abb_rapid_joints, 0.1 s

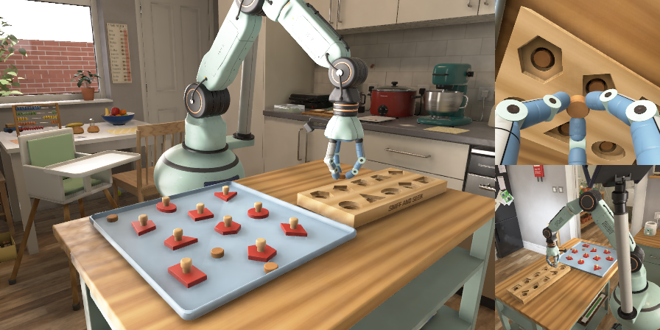R joints -11 25 100 -2 48 -76, 480 90 966, 0 0 -100, 3 100 0, 20, tips 0 -17 146, 15 9 146, -16 9 146. Torso joints 280. Base. Camera 1022 -637 1224, -76 59 -26, 61 79 0
MoveAbsJ [-10.6,24.7,100.3,-2.1,47.5,-76.2], vmax, fine, tool0;
g_MoveTo 19.8;
Set_thumb [0.0,-17.2,146.2];
Set_index [15.5,8.9,145.9];
Set_middle [-16.0,9.4,146.0];
Set_torso [280.0];
Set_base [0.0,0.0,0.0];

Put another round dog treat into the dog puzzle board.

MoveAbsJ [-15.9,26.6,97.6,-2.9,48.7,-72.0], vmax, fine, tool0;
g_MoveTo 5.3;
Set_thumb [0.0,-10.0,143.0];
Set_index [6.0,3.6,141.0];
Set_middle [-6.0,4.0,141.4];
